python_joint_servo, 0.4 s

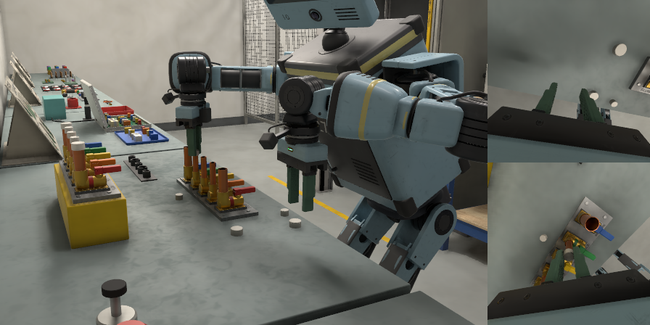R joints 120 29 -82 103 -87 98 -62, 484 -103 114, 0 0 -100, -69 -72 0, 19. L joints 111 69 -75 126 -88 98 57, 406 316 90, 0 0 -100, 2 -100 0, 44. Torso joints 386. Base. Camera 877 1118 408, -39 -89 -25, -91 40 -1
right.servo_j([2.093, 0.508, -1.434, 1.799, -1.515, 1.710, -1.081])
right.gripper.move(0.019)
left.servo_j([1.938, 1.212, -1.312, 2.199, -1.528, 1.702, 1.000])
left.gripper.move(0.044)
torso.move(0.386)
base.move(0.000, 0.000, 0.000)

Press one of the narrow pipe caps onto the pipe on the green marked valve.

right.servo_j([2.084, 0.510, -1.439, 1.802, -1.525, 1.702, -1.082])
right.gripper.move(0.015)
left.servo_j([1.938, 1.211, -1.313, 2.198, -1.528, 1.703, 0.999])
